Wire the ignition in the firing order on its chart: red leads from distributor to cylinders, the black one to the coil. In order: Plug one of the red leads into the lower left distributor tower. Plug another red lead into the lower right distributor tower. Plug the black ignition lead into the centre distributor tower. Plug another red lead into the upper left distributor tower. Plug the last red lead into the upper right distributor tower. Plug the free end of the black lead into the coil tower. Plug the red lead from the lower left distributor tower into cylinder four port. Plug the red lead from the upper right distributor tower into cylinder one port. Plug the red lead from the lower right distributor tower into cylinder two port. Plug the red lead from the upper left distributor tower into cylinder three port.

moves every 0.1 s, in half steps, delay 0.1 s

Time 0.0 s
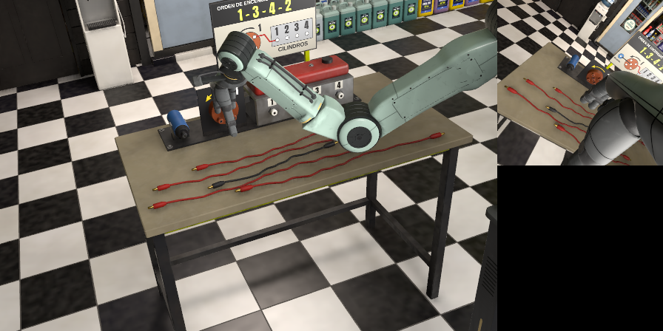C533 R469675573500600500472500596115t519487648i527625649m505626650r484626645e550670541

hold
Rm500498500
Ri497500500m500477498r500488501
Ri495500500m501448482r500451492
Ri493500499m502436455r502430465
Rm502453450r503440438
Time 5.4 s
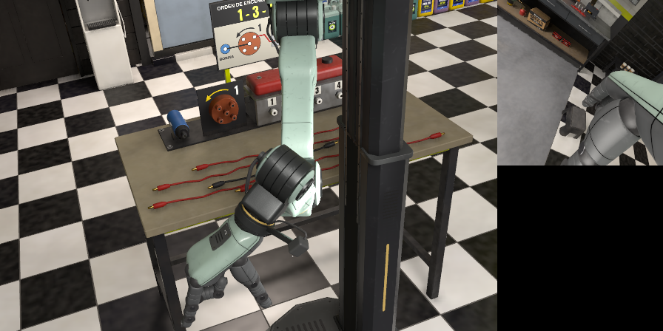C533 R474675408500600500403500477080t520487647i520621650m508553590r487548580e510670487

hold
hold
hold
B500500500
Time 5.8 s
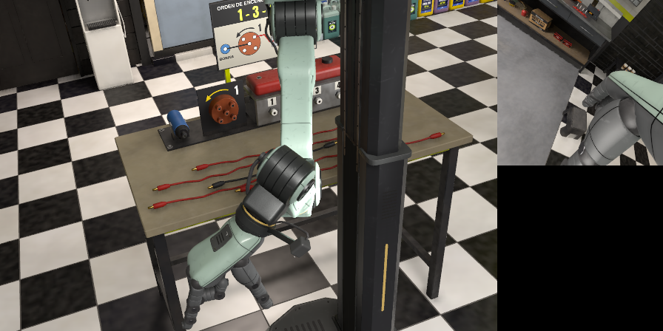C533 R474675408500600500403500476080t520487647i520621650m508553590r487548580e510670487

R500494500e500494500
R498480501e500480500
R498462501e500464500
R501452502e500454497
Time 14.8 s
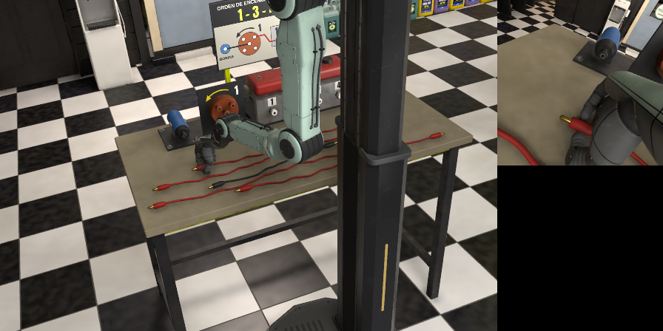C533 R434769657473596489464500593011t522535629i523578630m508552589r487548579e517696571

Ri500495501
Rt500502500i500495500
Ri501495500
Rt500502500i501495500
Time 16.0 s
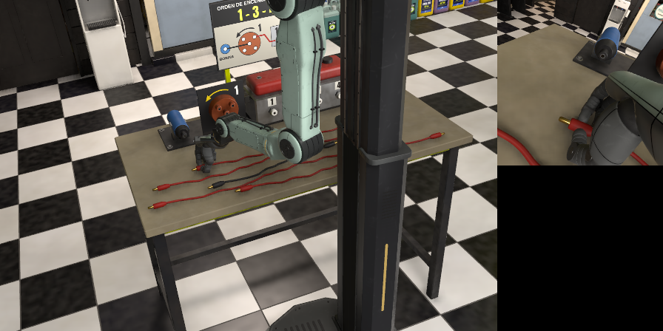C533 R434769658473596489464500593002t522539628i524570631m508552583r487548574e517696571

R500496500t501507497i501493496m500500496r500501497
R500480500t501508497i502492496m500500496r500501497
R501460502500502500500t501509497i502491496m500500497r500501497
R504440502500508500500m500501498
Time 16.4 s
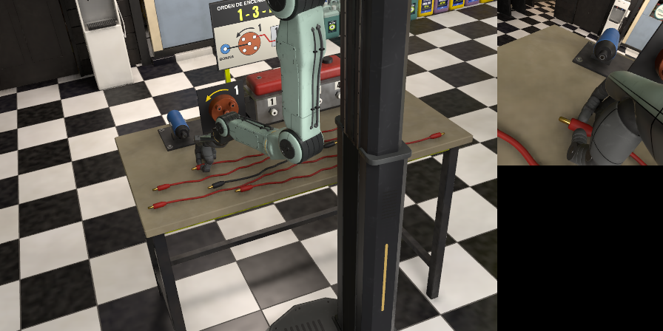C533 R434766658473596489464500593002t522540628i525570630m508552578r487549570e518696571

R508430504497514500500m500501498r500501498
R513450510494522499500
R519478518494532499500
R521488519496536498500m500501499r499502499
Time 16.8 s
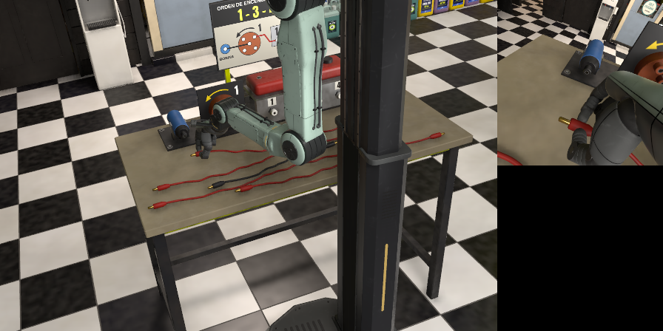C533 R437754659471595491477502597002t522540628i525570631m508553576r487550568e519696569

R521490519495536497500
R519490518495534497500
R519490518496534498500
R519490518494536499500
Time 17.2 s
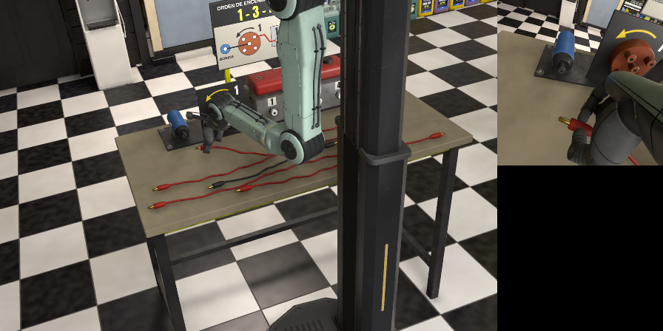C533 R441752664471595496505506600002t522540628i525570631m508554575r486552567e517696571

R519490518493536498500
R521490519495534497500
R521490519495534497500
R521490519495534497500
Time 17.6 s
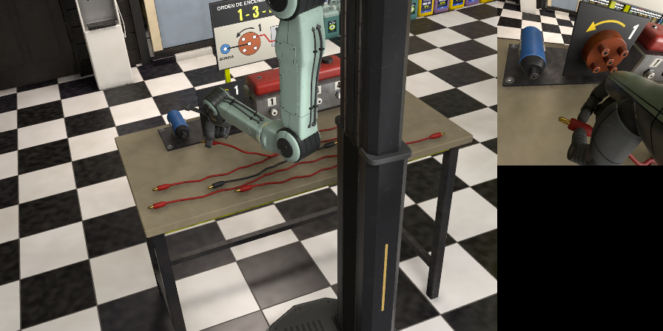C533 R446749668471596499532510594002t522540628i525570631m508554575r486552567e514696575

R519490518495534497500
R520490515496536498500
R519490518496536498500
R519492518493534498500
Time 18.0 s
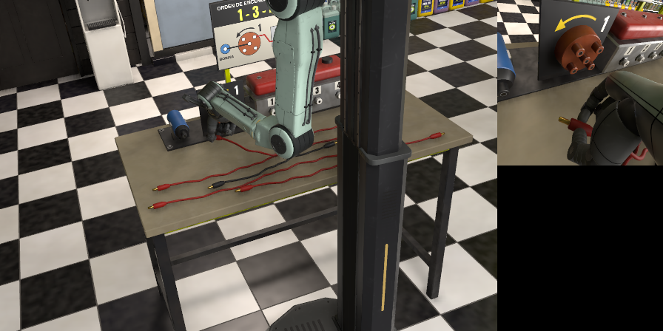C533 R451747672472596504556513582002t522540628i525570631m508554575r486552567e510695579

R518490519493534498500
R519490518493534498500
R521490519495534497500
R521490519495536497500
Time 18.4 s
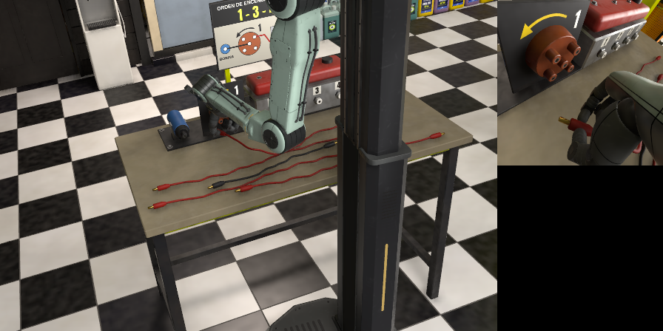C533 R455745676474596507576516563002t522540628i525570631m508554575r486552567e505694586

R519490518493536498500
R518492519493534498500
R514496524496532498500
R503512536496522498500
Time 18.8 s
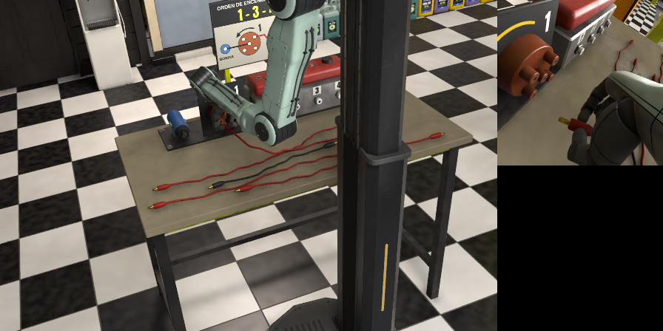C533 R459743680477597509589517543002t522540628i525570631m508554575r486552567e501692592

R491528546496512498500
R486530543
R488522530t503508497
R494512515
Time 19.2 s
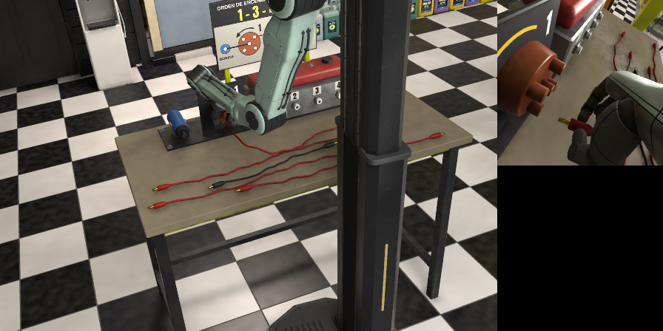C533 R458749690479597509593517531002t522540628i525570631m508554575r486552567e494688603

hold
hold
hold
hold
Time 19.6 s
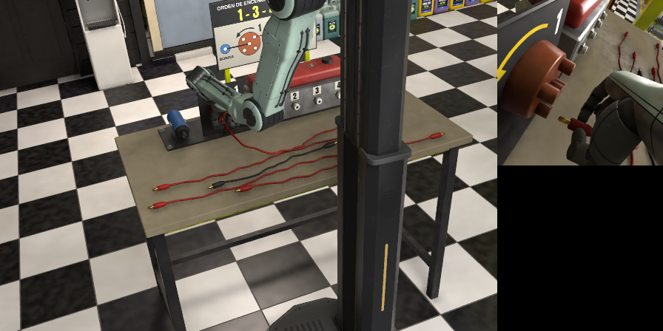C533 R458750691479597509593517532002t523540628i525569631m508554575r486552567e493688603

hold
hold
R498498510
R494496521
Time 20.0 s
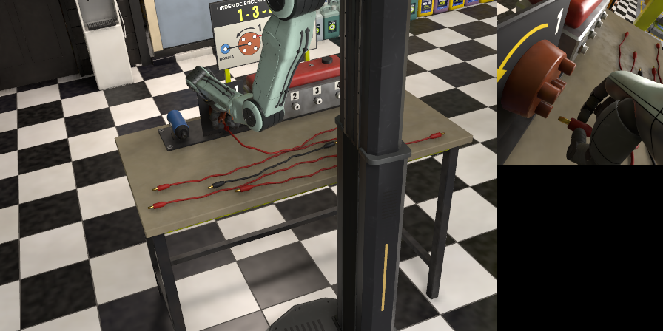C533 R457750691479597509593517532003t523540628i525569631m508554575r486552567e493687604

R492496522
R494498518
R496500514
R496498511
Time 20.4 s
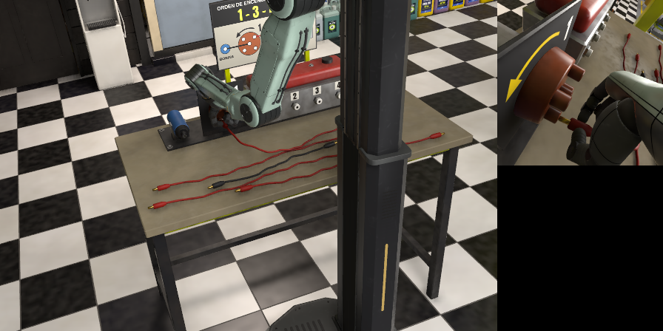C533 R456749696479597509593517532003t523540628i525569631m508554575r486552567e491685607

R496498508
R498498507
hold
hold
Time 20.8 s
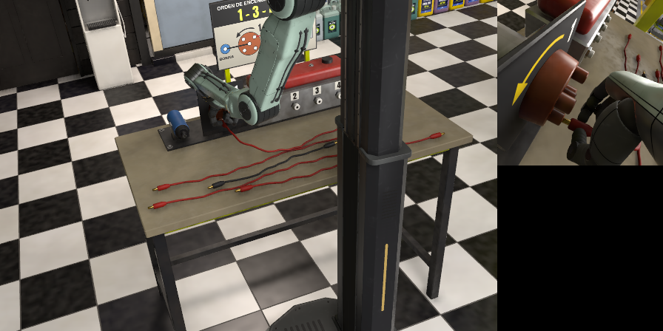C533 R456749696479597509593517532002t522540628i525569631m508554575r486552567e491685608

R493500511501504502500t503510496i502490494
R487500516501508502500t503512495i502488493
R485498520500506500500i502487493
R486498521t503513495i502486492
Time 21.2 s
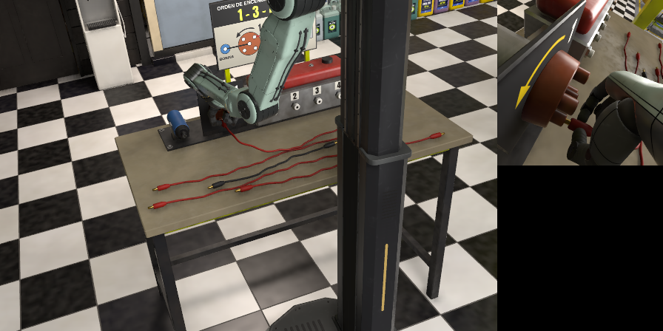C533 R455750698479597510594517528002t523540628i525570631m508554575r486552567e489683611

R483494524
R483494527
R485496525501500502500
R485496525t503512494
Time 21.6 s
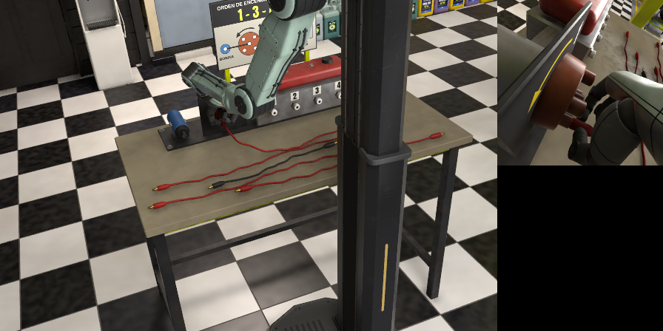C533 R454750700479597510595517527001t521541628i527570631m508554575r486552567e487682613

R482496525
R483496524
R490496516
R495496507
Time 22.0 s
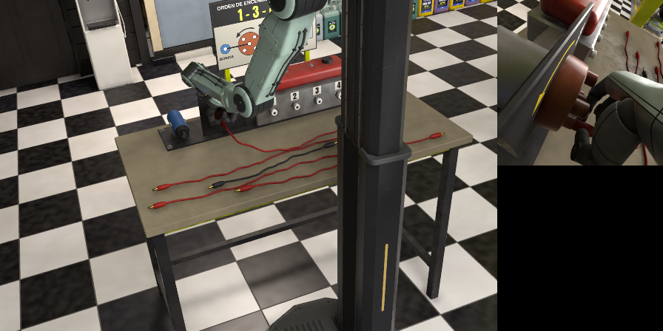C533 R453750700479597510595517526001t518542628i527570631m508554575r486552567e487681613

R498498501
R502500499
R502500496
R502500496
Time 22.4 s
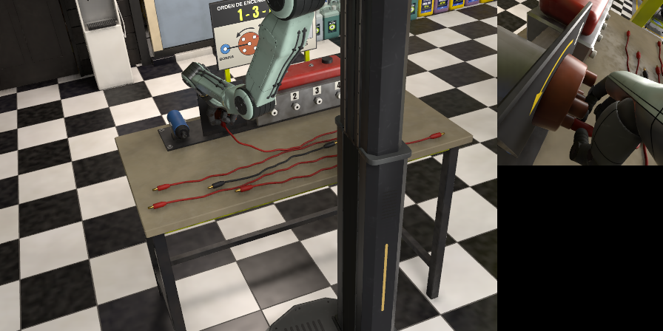C533 R454750700479597511595518527001t520541628i527570631m508554575r486552567e488683612

R502500496
hold
hold
Rt501506497i499492496
Rt499500500i500499500
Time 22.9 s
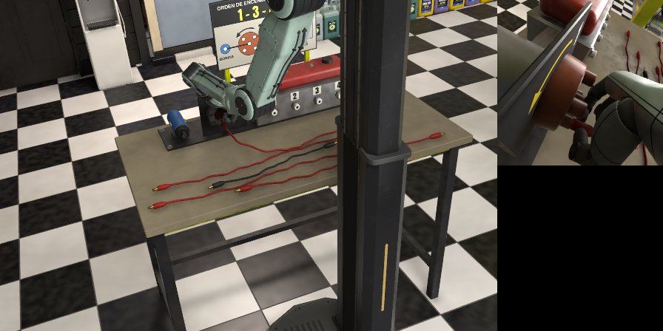C533 R454750700479597511595518527002t521541628i527570631m508554575r486552567e488683612

Rt500499500i500501500
hold
Rt501499500i501501500
Ri500501500
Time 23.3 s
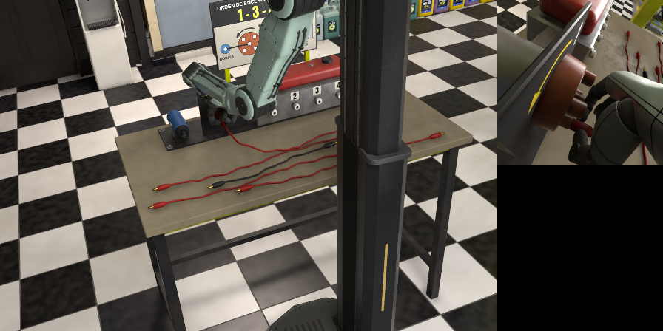C533 R454750699479597511595518527004t521539628i527571632m508554575r486552567e488683611

Rt500495501i500505500m500500501r500500501
Rt500490502i499511499m500499506r500498505
Rt501491500i497509499m500498509r501496508
Rt501497499i497504499m500498509r501497508
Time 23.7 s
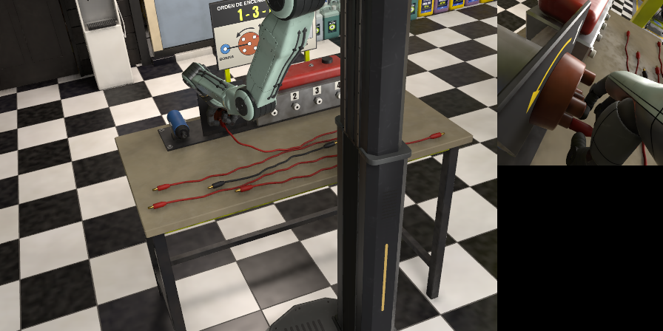C533 R454750699479597511595518527017t521531630i526581631m508553581r486550572e488683611

Rt501501499i497500500m500500507r500499506
Rm500501505r500500505
R504490499
R507470497m500500502
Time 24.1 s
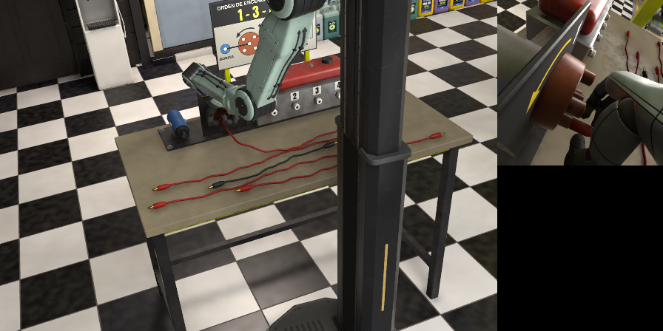C533 R454749699479597511595518527016t522532629i523581631m508553588r486549579e489683611

R512452483500498500500
R514444460502496499500
R501456448502486499500
R479484445503474500500
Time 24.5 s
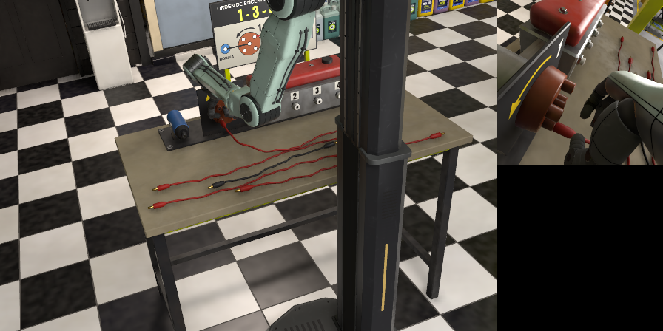C533 R456738692478597511593517532015t522532629i523581631m508552589r487549579e493687604

R464504449504466502500
R459510453506464501500
R461508455506464501500
R464506455504464502500
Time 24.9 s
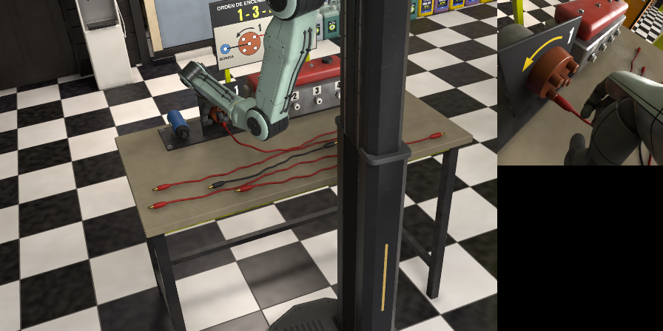C533 R449739683476597509583516554015t522532629i523581631m508552589r487549579e496691595

R466506455504464502500
R465508454504464502500
R465508454504464502500
R464508455505464503500
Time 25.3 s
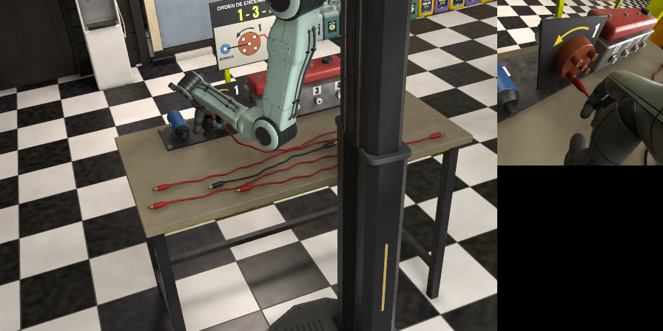C533 R440741671473596504562514577015t522532629i523581631m508552589r487549579e502694585

R462508453505464503500
R464508455507464502500
R464508455507464502500
R463510458504464502500
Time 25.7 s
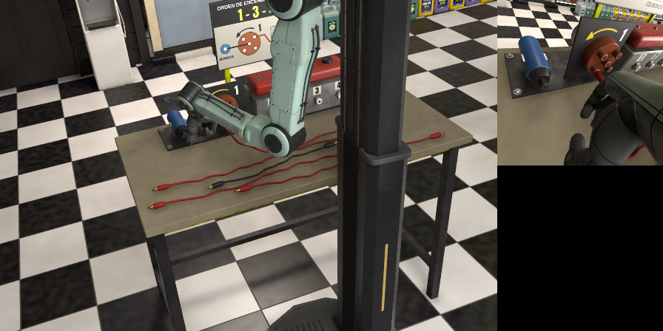C533 R431743661472596501538510592015t522532629i523581631m508552589r487549579e508695578

R462508459504464502500
R463506458504464502500
R463506458504464502500
R464508455505464503500
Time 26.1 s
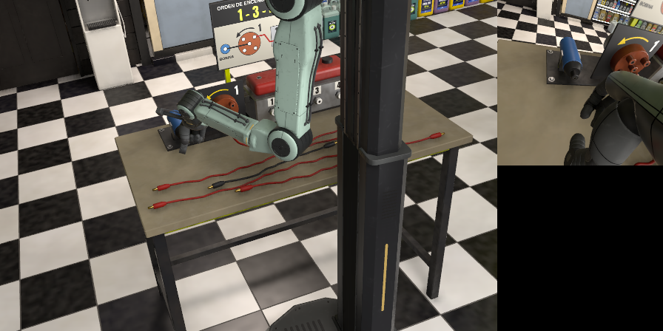C533 R423744651472596497511507599015t522532629i523581631m508552589r487549579e511696575

R462508453505464503500
R464508455504464502500
R463510458504464502500
R463510458504464502500
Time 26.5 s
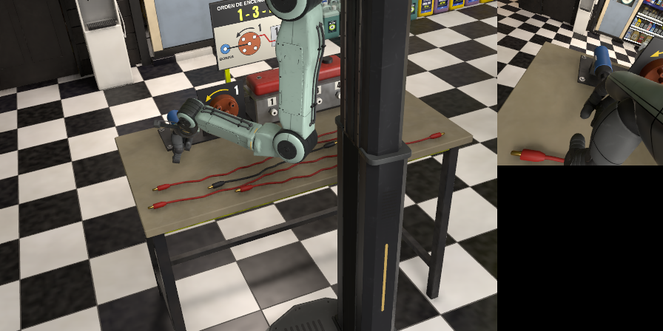C533 R414746641472596493483502598015t522532629i523581631m508552589r487549579e514696573

R467522460503468503500
R478544469503476503500
R489554480501486502500
R497550490
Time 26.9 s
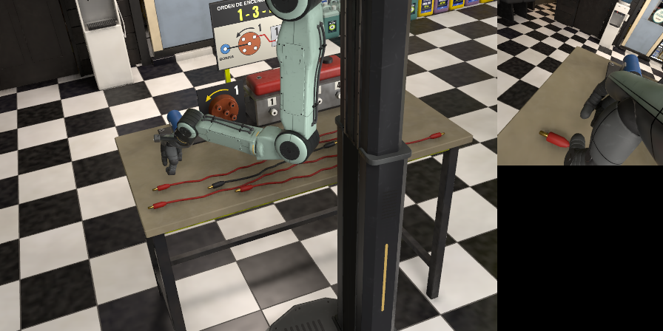C533 R409754634473596490464500593015t522532629i523581631m508552589r487549579e515696572

R500534497
hold
hold
R500500500
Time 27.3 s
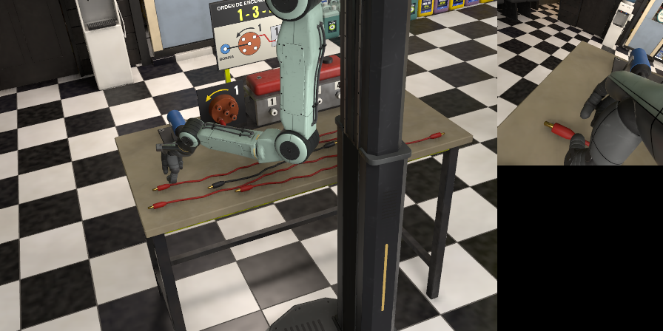C533 R409759633473596490464500593015t522532629i523581631m508552589r487549579e515696572

R500500500500498500500
hold
hold
hold
R489510496
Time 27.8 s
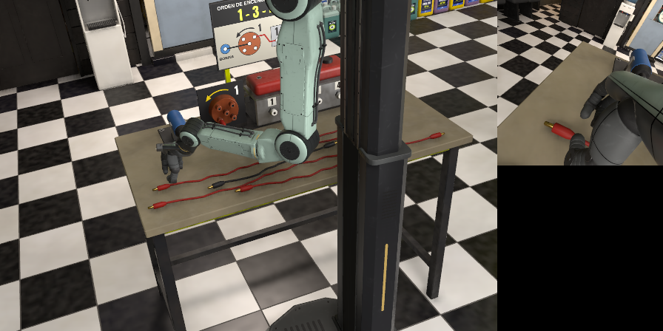C533 R409759633473596489463500593015t522532629i523581631m508552589r487549579e515696572

R477522493500502500500
R472534494
R475538495t500502500i500498500
R486536496t500503500
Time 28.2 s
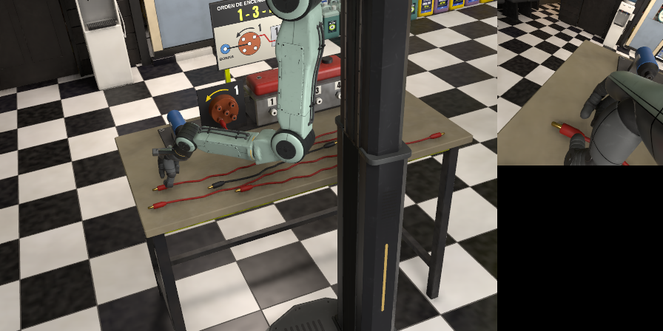C533 R404764632473596490464500593015t522532629i523581631m508552589r487549579e510696574

R496526498t500502499i500497499m500500499
R502514499t500501500i500498500m500500501
R502504499t500501500i500499500
Rt500501500i500498499m500500499
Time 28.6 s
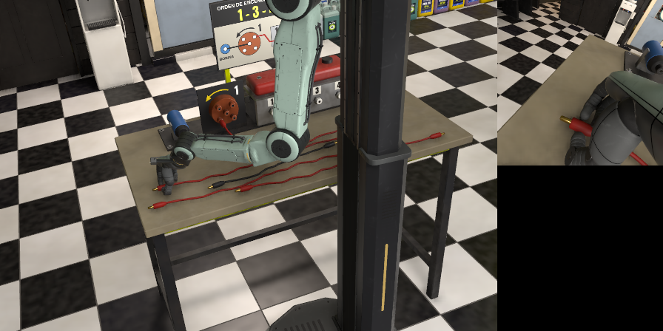C533 R403769632473596490464500593011t522534628i523578631m508552589r487549579e509696575

Rt500499500i500498500m500501500
Rt500503500i501495500
Rt500504500m500500501
Ri501495500
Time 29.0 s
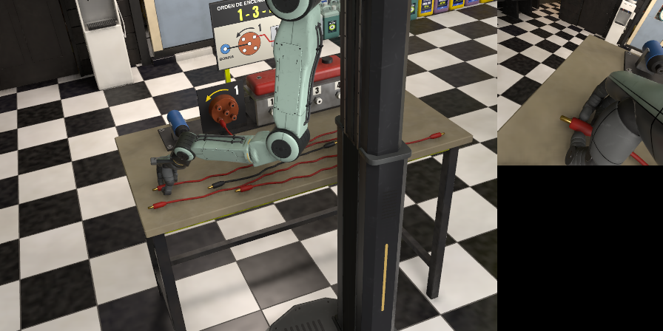C533 R403769632473596490464500593007t522537629i524574631m508553590r487549579e509696575

R500500500t500503500i500495500
Rt500498500i499500500
Rt500500499i500498499m500500499
Rt501503498i501496497m500500496r500500497
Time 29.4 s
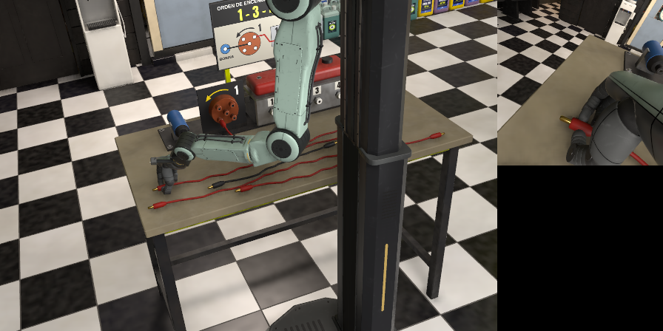C533 R403769632473596490464500593006t522537629i524572631m508552590r487549579e509696575

Rt501505498i501494497
Rm500500496r500500496
Rt500506498i501494498m500500496r500500497
Rm500500496r500500497
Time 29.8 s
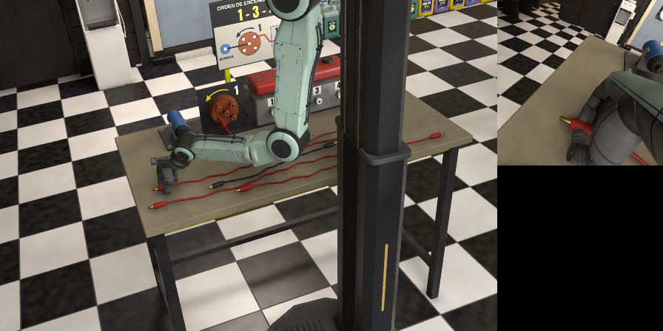C533 R403769632473596490464500593004t522538628i524570630m508553584r487549575e509696575

Rt501507498m500500496r500500497
R500496500t501508497i501493497m500500496r500501497
R500480500t501509497m500500496r500501497
R503460500i502492496m500500497r500501497
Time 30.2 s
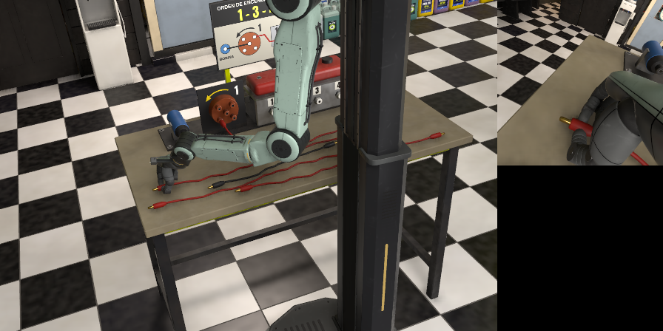C533 R403767632473596490464500593003t522539628i524570630m508553579r487549571e510696574

R511440507498506501500m500501497r500501497
R522432518497514500500i502491496
R537450529494524499500
R549476538493530501500t501508496r500501499
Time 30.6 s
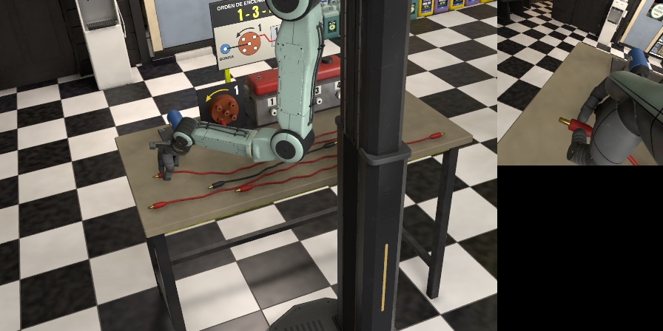C533 R408755635471595490474502597003t522540628i525569631m508554576r487550568e513696573

R554490544492534499500
R554492544493536498500
R552492543494536499500
R551490541494536499500
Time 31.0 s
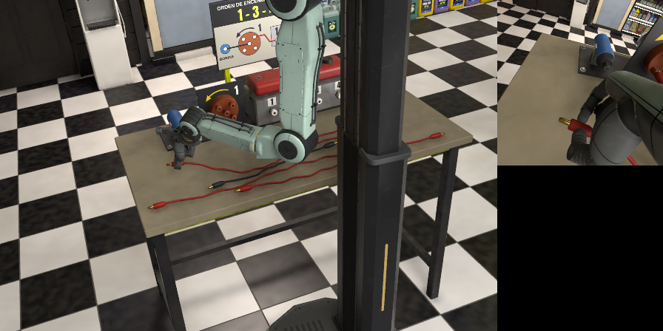C533 R420753645468595493501508600003t523539628i525569631m508554576r487551568e515696573

R551490541493534498500
R552490543492534499500
R554490544492536499500
R554488541493536498500
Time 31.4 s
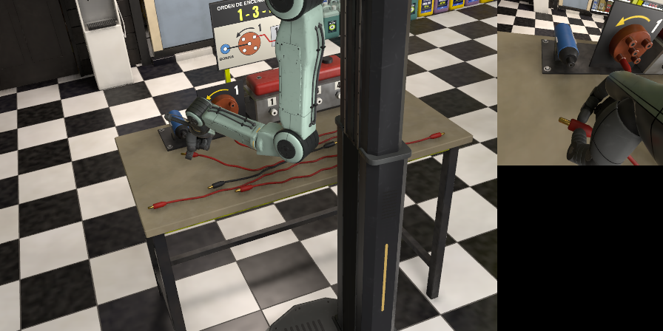C533 R432750654467594495527514595003t523539628i525569631m508554576r487551568e514696574

R554488541494534499500
R552488543494534499500
R552490543493536498500
R551492544493536498500
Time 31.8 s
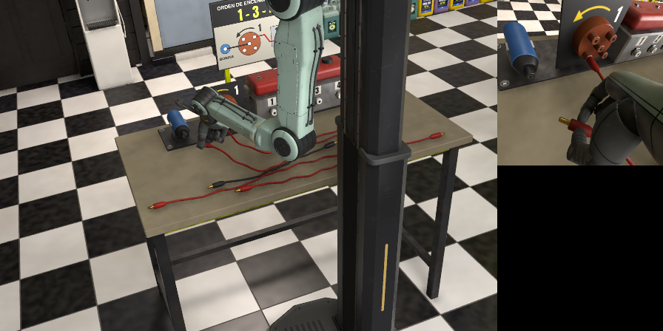C533 R444748664466594500552519583003t523539628i525569631m508554576r487551568e512696576

R552492543493534498500
R555490543492534499500
R555488543492534499500
R554488541493534498500
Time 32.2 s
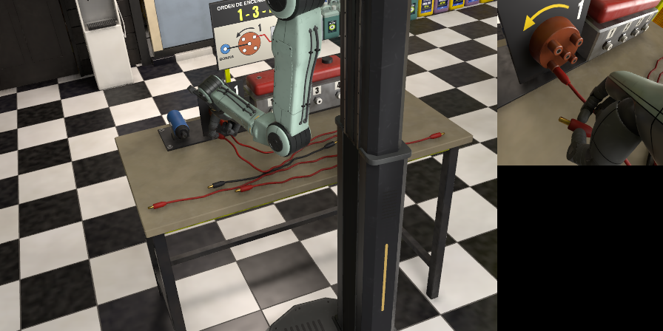C533 R456746674466594503572524565003t523539628i525569631m508554576r487551568e509695582

R551490541493536498500
R551490541493536498500
R551490544493534498500
R545496546494530499500
